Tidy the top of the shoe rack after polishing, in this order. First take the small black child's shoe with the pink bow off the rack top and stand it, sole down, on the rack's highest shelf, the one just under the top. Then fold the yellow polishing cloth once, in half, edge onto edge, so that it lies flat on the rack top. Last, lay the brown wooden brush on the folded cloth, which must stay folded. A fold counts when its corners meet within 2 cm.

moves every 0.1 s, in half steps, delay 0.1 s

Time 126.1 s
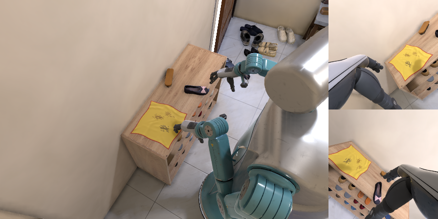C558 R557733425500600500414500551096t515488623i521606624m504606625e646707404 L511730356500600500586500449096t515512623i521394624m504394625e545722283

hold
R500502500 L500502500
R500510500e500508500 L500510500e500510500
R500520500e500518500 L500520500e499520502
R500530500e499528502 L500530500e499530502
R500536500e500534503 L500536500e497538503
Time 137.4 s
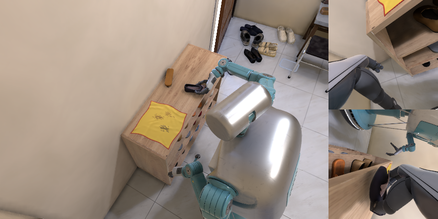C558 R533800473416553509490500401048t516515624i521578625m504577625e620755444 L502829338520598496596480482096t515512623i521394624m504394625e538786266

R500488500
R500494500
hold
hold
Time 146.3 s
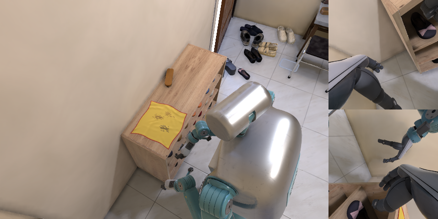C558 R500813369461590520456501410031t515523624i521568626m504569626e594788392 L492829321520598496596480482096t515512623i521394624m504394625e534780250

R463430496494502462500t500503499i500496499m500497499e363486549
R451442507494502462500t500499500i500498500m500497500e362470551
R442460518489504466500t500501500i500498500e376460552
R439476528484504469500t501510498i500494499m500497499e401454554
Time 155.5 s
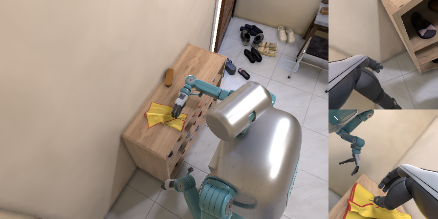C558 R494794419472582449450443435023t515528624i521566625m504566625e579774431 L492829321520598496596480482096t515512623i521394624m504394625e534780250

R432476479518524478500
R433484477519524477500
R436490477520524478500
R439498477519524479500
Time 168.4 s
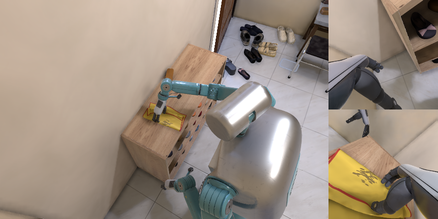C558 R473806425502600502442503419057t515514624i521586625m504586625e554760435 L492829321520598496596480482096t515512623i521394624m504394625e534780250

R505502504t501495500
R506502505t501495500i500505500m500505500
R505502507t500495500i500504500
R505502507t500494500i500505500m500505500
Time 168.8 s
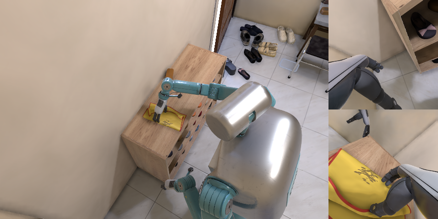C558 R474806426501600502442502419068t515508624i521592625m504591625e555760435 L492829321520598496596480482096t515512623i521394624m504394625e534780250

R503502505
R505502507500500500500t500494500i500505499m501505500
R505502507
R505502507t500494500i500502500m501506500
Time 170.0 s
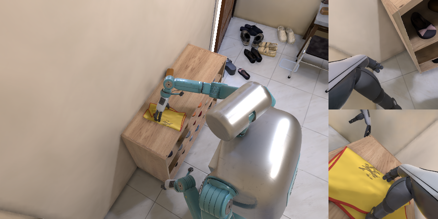C558 R477806430501600502442502419096t515490624i522604625m504608625e557760437 L492829321520598496596480482096t515512623i521394624m504394625e534780250

R502502501m500500501
hold
Rm500498501
Ri500503499m500497500
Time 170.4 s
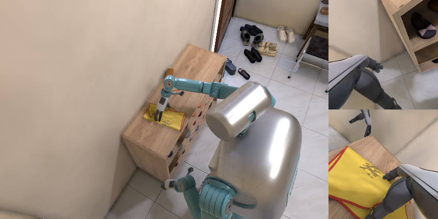C558 R477806430501600502442502419096t515488623i521602625m504610625e557760437 L492829321520598496596480482096t515512623i521394624m504394625e534780250

Rm500496500
R502500501497500500500m500495500
R503498505496500502500
R507496511496500502500m500496500
R509494515495500503500m500499500
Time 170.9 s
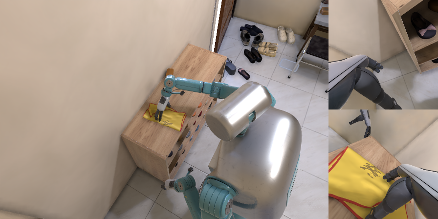C558 R478805431500600499442499419096t515488623i521604625m504605625e558760438 L492829321520598496596480482096t515512623i521394624m504394625e534780250

R512494517
R513496518m500501500
R510496516499500502500
R507498511
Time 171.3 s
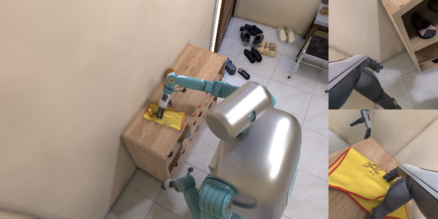C558 R480804435498600497442497419096t515488623i521604625m504605625e560760439 L492829321520598496596480482096t515512623i521394624m504394625e534780250

R503500505
hold
hold
R498498499500498500500t501502500i500498500m500497500
R494496498t500507501i500492500m500491500
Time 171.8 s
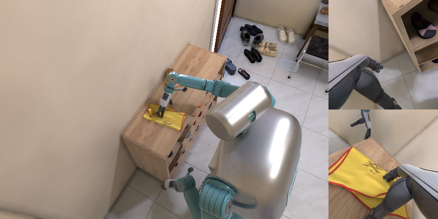C558 R481804435498600497442496419096t515489623i521603625m504605625e561760440 L492829321520598496596480482096t515512623i521394624m504394625e534780250

R490494497500496500500t500508501i500490500m500488500
R487494494500492500500t500508501m500494500
R482494493500490500500t500506500i500498499m500495500
R478494495500490500500t500502500m500499500
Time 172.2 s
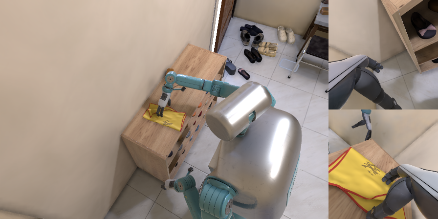C558 R478803434498600497446496416081t515498624i521593625m504595625e556758439 L492829321520598496596480482096t515512623i521394624m504394625e534780250

R477496494500490500500t500506501i500496501m500496501
R475496493500488500500t500502500i500499500m500499500
R473498492500486500500t500501500
R473502492500488500500i500502500
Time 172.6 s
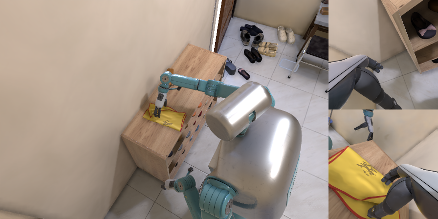C558 R474802433498600496453496412074t515502625i521591626m504592625e550755437 L492829321520598496596480482096t515512623i521394624m504394625e534780250

R477506494501490498500
R481508495501490498500i500501500
R488510496
R493512497502496501500
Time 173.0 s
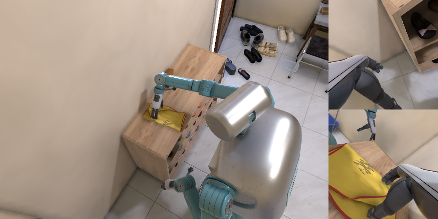C558 R469804432499600496460496408077t515501625i521593626m504593625e540748432 L492829321520598496596480482096t515512623i521394624m504394625e534780250

R497510500
R497506500
R500504500
hold
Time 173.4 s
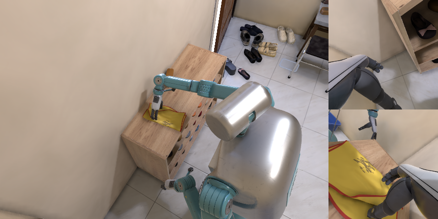C558 R468805431499600497461497408077t515501625i521593625m504593625e539748431 L492829321520598496596480482096t515512623i521394624m504394625e534780250

hold
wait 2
R500502500
R498504499t500498500i500502500m500502500
R498504496
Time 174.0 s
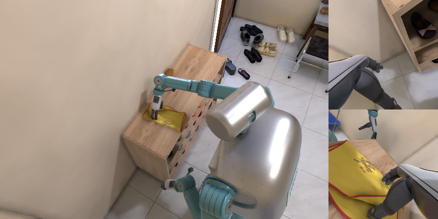C558 R468806431499600497461497408078t515500624i521593625m504593625e539748431 L492829321520598496596480482096t515512623i521394624m504394625e534780250

R498504496t500496500i500504500m500504500
R498504496
R498504496t500495500i500504500m500504500
R500504497t500495500
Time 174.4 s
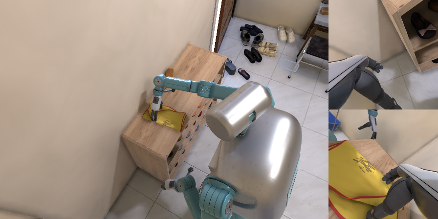C558 R468806430499600497461497408086t516496625i521597625m504597625e539748431 L492829321520598496596480482096t515512623i521394624m504394625e534780250

R500504497t499494499i500504500m500504500
R501504496i500502500
Rt500497499
R501502498
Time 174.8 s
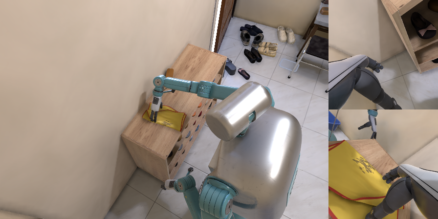C558 R468806430499600497461497408094t515491624i521601625m504600625e539749431 L492829321520598496596480482096t515512623i521394624m504394625e534780250

R500502500
hold
Rt501500500
Rt500501500
hold
R500498500t500504501i500499500m500499500
R500494500t500510502i500495501m500497500
R500488500t501515503i499492502m500495501
R500480500t501515502i499491501m500495500
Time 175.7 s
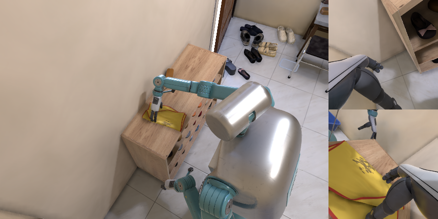C558 R468805430499600497461497408087t515496625i521598626m504599625e539749431 L492829321520598496596480482096t515512623i521394624m504394625e534780250

R500476497500498503500t500511501m500496500
R500478497499496504500t500492498i500505498m500502499
R500488497500498503500m500503500
Rt500489498i501506499
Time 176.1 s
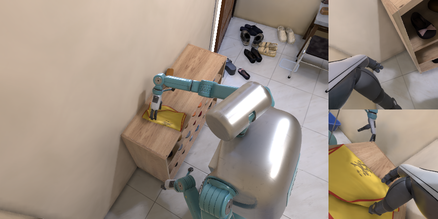C558 R468801429497600497462496407076t515504626i521594626m504596625e541749432 L492829321520598496596480482096t515512623i521394624m504394625e534780250

R500500500
R500500500t500501500i500499500m500499500
Rt500507500i500493500m500493500
R500500497500498503500t500512500i500488500m500488500
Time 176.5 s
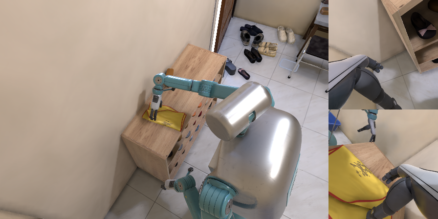C558 R467801429497600497462496408083t515498624i521595625m504596625e541749432 L492829321520598496596480482096t515512623i521394624m504394625e534780250

R500500497501496506500t500512500i500488500m500488500
R500498497501494508500t500512500i500488500m500488500
R498498496500492513500t500511500i500488500m500488500
R498498493502492514500t500511500i500488500m500488500
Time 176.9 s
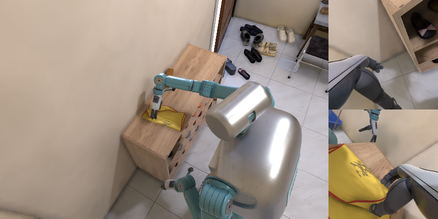C558 R467800428491600498466494406053t515513624i521580626m504581625e543751433 L492829321520598496596480482096t515512623i521394624m504394625e534780250

R498500493502492514500t500510500i500488500m500488500
R499498494500490516500t500509500i500487500m500488500
R499500494500490516500t500509500i500488500m500488500
R498500496502492514500t500510500i500494500m500495500
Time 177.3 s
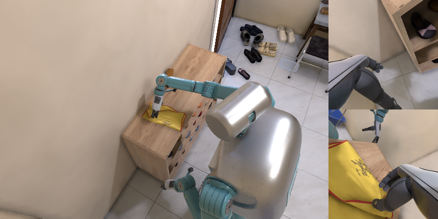C558 R466800427480598498473492404027t515524625i521565626m504566626e546754434 L492829321520598496596480482096t515512623i521394624m504394625e534780250

R497498495500492513500t500509500i500495500m500495500
R498498493499490514500t500502499i500496499
R498500493500490516500t500499500i500498500m500499500
R498500493502492514500t500501500i500499500m500499500
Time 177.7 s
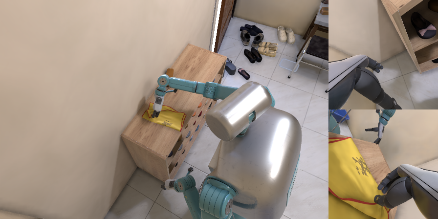C558 R465800426470595496481490402016t515530624i521559625m504562626e548756434 L492829321520598496596480482096t515512623i521394624m504394625e534780250

R499500494502492514500t500506499i500497499m500498499
R498498496502490514500t500503500i500501500m500498500
R498498496502490514500t500503499i500499499m500498499
R498500493500492516500t500498500i500502500m499500500
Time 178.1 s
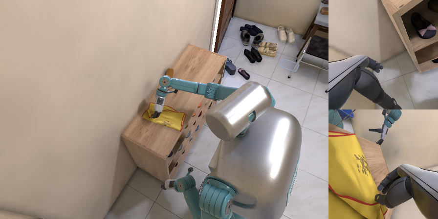C558 R464799425460592495488490401011t515533624i521559625m504560625e550758434 L492829321520598496596480482096t515512623i521394624m504394625e534780250

R499500494500492516500t500500501i500501500
R498500496502490514500t500500501m500500501
R497498495502490514500
R498500493499492514500
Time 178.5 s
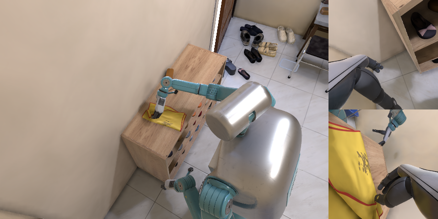C558 R464799424452588493495490401012t515533625i521560625m504560625e552760433 L492829321520598496596480482096t515512623i521394624m504394625e534780250

R498500493500492516500
R497500495502490514500
R498502496501492511500
R498508496500494510500
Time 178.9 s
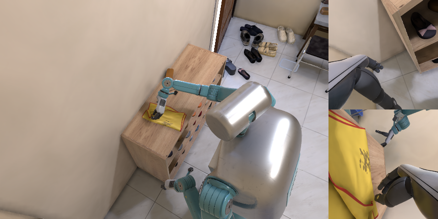C558 R463799422443582490503490401011t515534625i521560625m504560626e553762433 L492829321520598496596480482096t515512623i521394624m504394625e534780250

R500514497499496507500
R500520497501496506500
R500522500
R500522500500500500500
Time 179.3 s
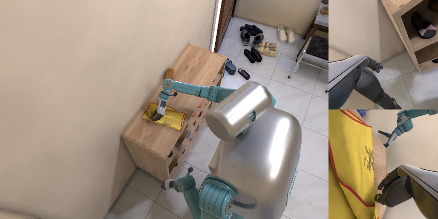C558 R463802422440579488506490401011t515534625i521560625m504560626e554763432 L492829321520598496596480482096t515512623i521394624m504394625e534780250

R500516500
R500512500
hold
hold
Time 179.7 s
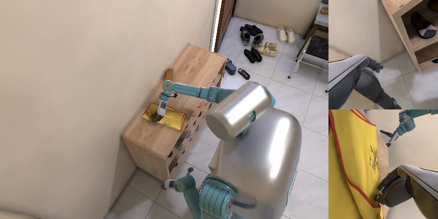C558 R463805422440579488506490401011t515534625i521560625m504560626e553763431 L492829321520598496596480482096t515512623i521394624m504394625e534780250

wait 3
R500502500t500497500i500503501m500503500
R499502502503502500500
R499502504i500503500m500503499
R499502507504502501500t500496500i500504500m500504500
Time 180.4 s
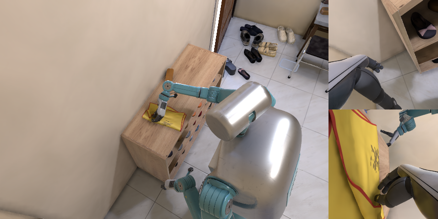C558 R462805422440579490505491401016t515531625i521562626m504562626e553763431 L492829321520598496596480482096t515512623i521394624m504394625e534780250

R498502509504502501500t500498500i500502500m500502500
R499502507503502500500t500494500i500505500m500505500
R499502507503502500500t500497500i500502500m500502500
R499502507503502500500t500493500i500507500m500506500
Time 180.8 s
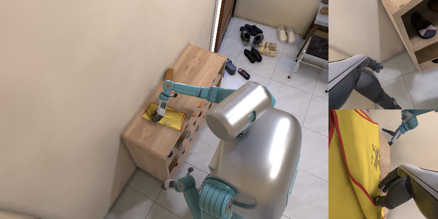C558 R462806423440579492504493400024t515527625i521567626m504566625e554763431 L492829321520598496596480482096t515512623i521394624m504394625e534780250

R499502507503502500500t500498500i500503500m500502500
R498502509t500494500i500508499m500507500
R498502509501502498500t500498500i500504500m500502500
R499502507t500493500i500508499m500507500
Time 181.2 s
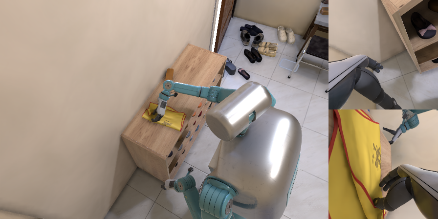C558 R462806425440580494503495400035t515523625i521573625m504571625e554763432 L492829321520598496596480482096t515512623i521394624m504394625e534780250

R499502507502502501500t500497500i500504500m500502500
R501502508t500492500i501509500m500507500
R499502507t500497500i501504500m500502500
R499502507501500498500t500493500i501508500m500507500
